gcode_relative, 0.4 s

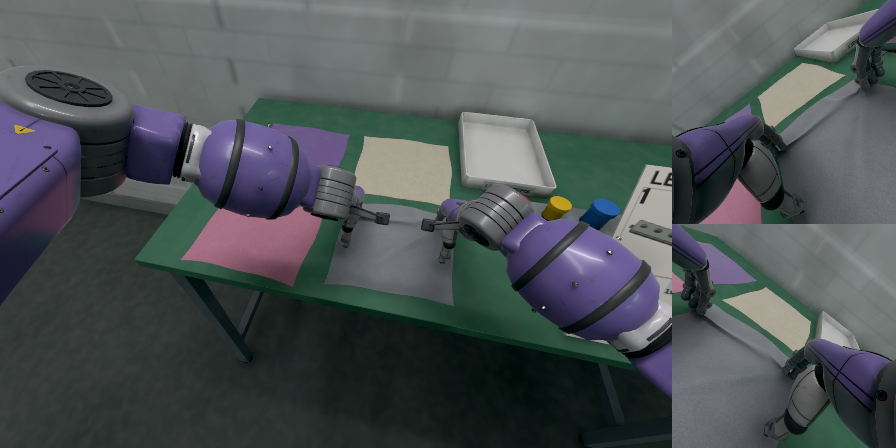R 555 -120 35, 1 0 -100, 100 3 1, 71, tips 15 4 124, 21 90 125, 4 90 125, -12 90 122. L 554 72 35, 0 0 -100, -100 3 0, 71, tips 15 -4 124, 21 -90 126, 4 -90 125, -13 -90 122. Base. Head 12 50. Camera 140 16 540, 63 13 -77, 21 -98 0

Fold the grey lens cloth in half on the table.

T1 G91 G1 X-0.2 Y0.0 Z-4.7 A0.0 B0.0 C0.0 S70.7
T2 G91 G1 X-1.4 Y0.9 Z-3.5 A0.0 B-0.2 C0.1 S70.8
